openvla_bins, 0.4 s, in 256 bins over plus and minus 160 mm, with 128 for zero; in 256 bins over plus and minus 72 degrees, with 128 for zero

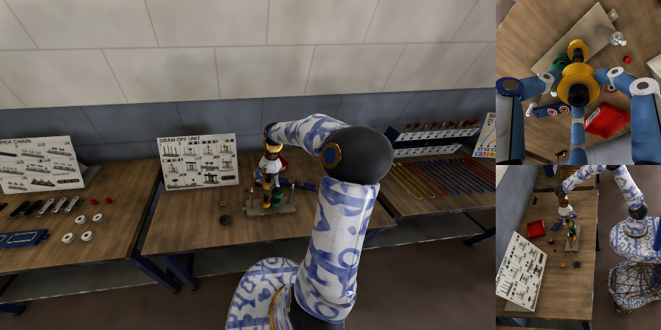R 90 75 737, 0 73 68, -43 -61 66, 44, tips 0 -30 146, 26 15 146, -26 14 146. Base. Camera 1621, 0 -73 -68

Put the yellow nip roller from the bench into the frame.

128 134 133 128 128 128 52 128 128 128 128 128 128 128 128 128 128 128 128
